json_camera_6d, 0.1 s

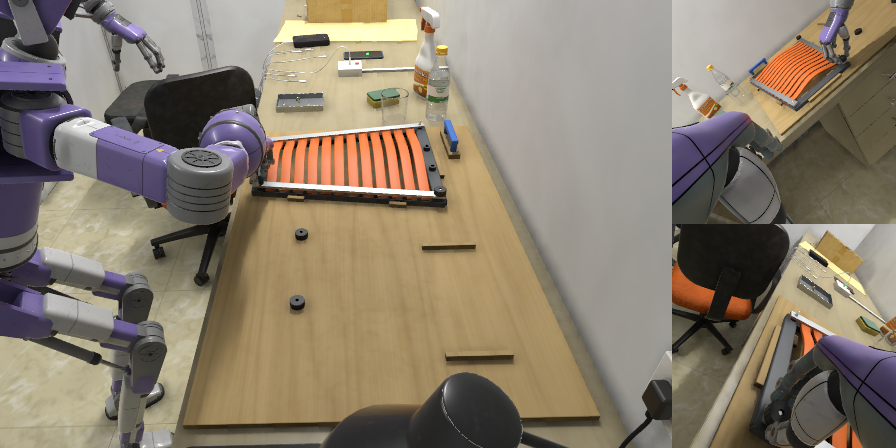R -187 -110 1230, 3 79 61, 13 -61 78, 20, tips 15 28 126, 25 63 127, 6 63 127, -10 40 66. L -538 -421 1393, 3 79 61, -99 -6 13, 96, tips 15 12 123, 21 -106 124, 4 -106 125, -13 -107 122. Base. Camera 1479, -3 -79 -61
{"right": {"position": [-0.187, -0.110, 1.230], "rotation": [-0.991, -0.057, 0.119, 0.129, -0.609, 0.782], "gripper": 0.020, "thumb": [0.015, 0.028, 0.126], "index": [0.025, 0.063, 0.127], "middle": [0.006, 0.063, 0.127], "ring": [-0.010, 0.040, 0.066]}, "left": {"position": [-0.538, -0.421, 1.393], "rotation": [-0.139, 0.609, -0.781, -0.990, -0.065, 0.126], "gripper": 0.096, "thumb": [0.015, 0.012, 0.123], "index": [0.021, -0.106, 0.124], "middle": [0.004, -0.106, 0.125], "ring": [-0.013, -0.107, 0.122]}, "base": [0.000, 0.000, 0.000]}

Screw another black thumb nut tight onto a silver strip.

{"right": {"position": [-0.187, -0.109, 1.230], "rotation": [-0.990, -0.063, 0.126, 0.138, -0.608, 0.782], "gripper": 0.003, "thumb": [0.017, 0.051, 0.116], "index": [0.022, 0.051, 0.122], "middle": [0.005, 0.052, 0.121], "ring": [-0.010, 0.040, 0.064]}, "left": {"position": [-0.538, -0.421, 1.393], "rotation": [-0.139, 0.609, -0.781, -0.990, -0.065, 0.126], "gripper": 0.096, "thumb": [0.015, 0.012, 0.123], "index": [0.021, -0.106, 0.124], "middle": [0.004, -0.106, 0.125], "ring": [-0.013, -0.107, 0.122]}, "base": [0.000, 0.000, 0.000]}
